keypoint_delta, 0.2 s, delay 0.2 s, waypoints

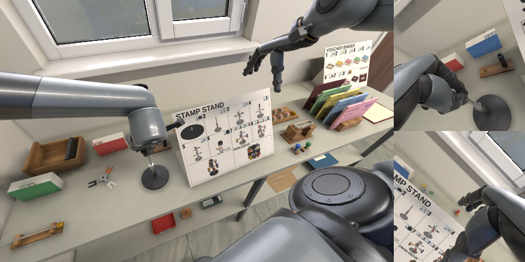R 195 243 457, 0 100 0, -49 0 87, 96, tips 17 -13 122, 29 106 124, 6 107 125, -18 107 121. L -166 445 338, 0 100 0, 70 0 -72, 0, tips 19 -43 123, 24 -52 125, 6 -45 123, -14 -43 56. Base. Camera 621, 0 72 70, 100 0 0

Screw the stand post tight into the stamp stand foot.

R500500501500500499500500499 L499500498488500491513500511t499494498i500505498m500499501r500501501 B500500500
